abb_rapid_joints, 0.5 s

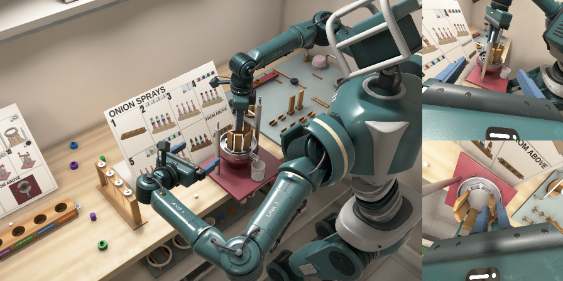R joints 106 -11 -98 76 -73 83 38, 394 144 165, 3 0 -100, 72 -69 2, 19. L joints 132 113 -131 104 -28 80 -85, 327 362 203, 25 -95 -21, -97 -25 0, 109. Torso joints 395. Base. Camera -398 887 1057, 58 -46 -67, -64 -77 -3
T_ROB_R: MoveAbsJ [106.5,-10.7,-98.5,76.0,-73.2,82.8,38.3], vmax, fine, tool0;
T_ROB_R: g_MoveTo 18.9;
T_ROB_L: MoveAbsJ [132.1,113.3,-130.7,104.1,-27.7,80.2,-85.1], vmax, fine, tool0;
T_ROB_L: g_MoveTo 108.5;
Set_torso [394.6];
Set_base [0.0,0.0,0.0];

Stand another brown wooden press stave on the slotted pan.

T_ROB_R: MoveAbsJ [107.7,-10.3,-97.3,76.0,-72.3,84.2,37.9], vmax, fine, tool0;
T_ROB_L: MoveAbsJ [132.0,113.4,-130.6,104.1,-27.8,80.2,-85.1], vmax, fine, tool0;
